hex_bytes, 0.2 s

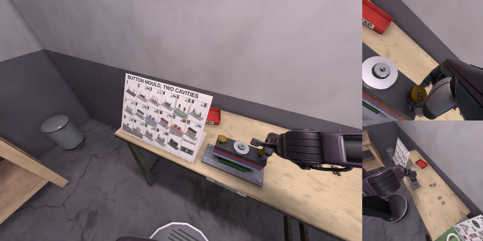R 287 408 238, 1 100 -1, 48 0 88, 16, tips 14 19 104, 12 58 105, 6 38 53, -8 36 47, -18 35 43. Base. Camera 559, 0 72 69, 100 0 0

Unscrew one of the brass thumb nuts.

8008008007FE7FE79EFC3800800800800800800800800800800800800800800800800800800
